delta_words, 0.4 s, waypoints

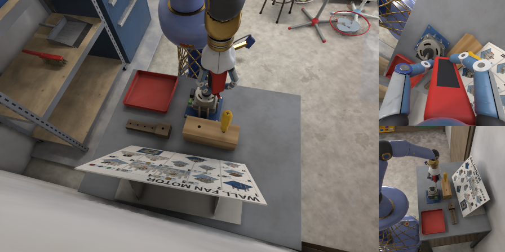R 55 477 370, 0 100 0, -8 0 -100, 40, tips 0 -24 145, 31 7 144, -17 23 144. Base. Camera 688, -4 90 43, 100 5 0

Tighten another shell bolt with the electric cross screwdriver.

R right 1 up 3 near 1 ccw 4 close 15t501516493i449501473m531468472 B500500500
